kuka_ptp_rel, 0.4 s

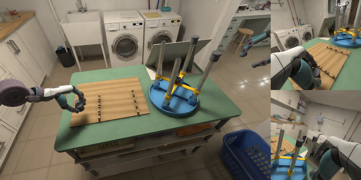R joints 67 74 -28 96 114 -61 -24, 701 -430 342, 10 38 -92, 75 57 32, 40, tips 22 28 153, 30 88 154, 6 88 154. L joints 74 90 -72 125 85 -27 24, 543 330 115, -6 -41 -91, -97 25 -5, 27, tips 22 -34 153, 30 -81 154, 6 -81 154. Torso joints 475. Base. Head 6 46. Camera 198 9 619, 69 7 -72, 10 -99 0

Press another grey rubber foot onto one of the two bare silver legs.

R: PTP_REL {A1 0.12, A2 0.20, A3 0.17, A4 0.22, A5 0.10, A6 -0.01, A7 0.14}
R: GRIP(40.5)
L: PTP_REL {A1 13.74, A2 -9.89, A3 -0.99, A4 -0.64, A5 -0.80, A6 -12.90, A7 5.06}
L: GRIP(11.4)
L: SET_thumb({thumb_x 0.4, thumb_y -2.2, thumb_z -1.1})
L: SET_index({index_x -0.4, index_y 1.1, index_z -0.9})
SET_torso({t1 -1.4})
